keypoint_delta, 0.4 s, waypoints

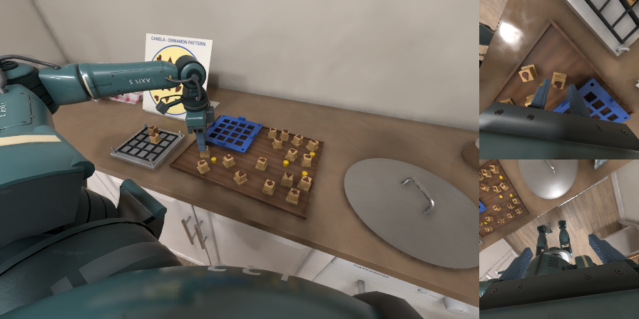R 288 -15 70, 0 100 0, 80 0 -60, 110. L -114 370 456, 0 100 -1, -9 1 100, 36. Base. Head 37 44. Camera 1346, 0 70 72, 100 0 0

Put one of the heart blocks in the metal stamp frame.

R500500500 L502526499499500499500500499
